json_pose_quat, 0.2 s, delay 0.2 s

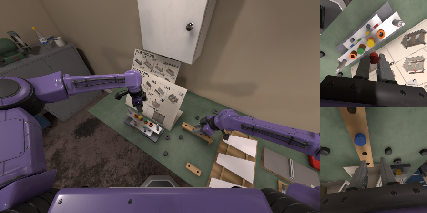R 412 -209 93, 22 42 -88, -88 47 0, 30. L 506 118 171, 0 -1 -100, 99 15 0, 20. Base. Head 0 52. Camera 126 1 676, 62 0 -79, 0 -100 0
{"right": {"position": [0.412, -0.209, 0.093], "rotation": [0.209, -0.499, 0.831, 0.128], "gripper": 0.030}, "left": {"position": [0.506, 0.118, 0.171], "rotation": [0.001, 0.651, 0.759, -0.004], "gripper": 0.020}, "base": [0.000, 0.000, 0.000], "head": [0.001, 0.906]}

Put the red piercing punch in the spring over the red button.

{"right": {"position": [0.412, -0.210, 0.094]}, "left": {"position": [0.516, 0.158, 0.151], "rotation": [-0.002, 0.660, 0.752, 0.000], "gripper": 0.001}}
